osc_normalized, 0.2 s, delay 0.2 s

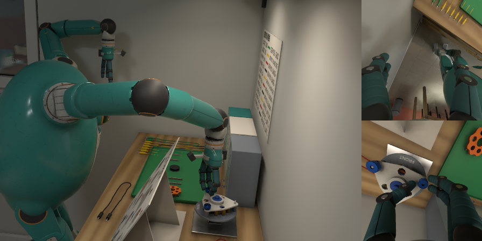R 451 -384 100, 0 0 -100, 5 100 0, 24, tips 0 -21 146, 12 20 146, -12 20 147. L 253 375 299, 0 0 -100, 0 -100 0, 126, tips 0 75 145, 12 -74 147, -12 -74 147. Base. Camera -59 -1386 691, 35 88 -31, 94 -34 7

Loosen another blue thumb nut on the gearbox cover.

[0.000, 0.001, -0.002, 0.000, 0.000, 0.047, 0.79, 0.000, 0.000, 0.000, 0.000, -0.006, 0.000, 0.000, -0.006, 0.000, 0.000, 0.000, 0.000, 0.000, 0.000, 0.000, -1.00, 0.000, 0.000, 0.000, 0.000, 0.000, 0.000, 0.000, 0.000, 0.000, 0.000, 0.000, 0.000]
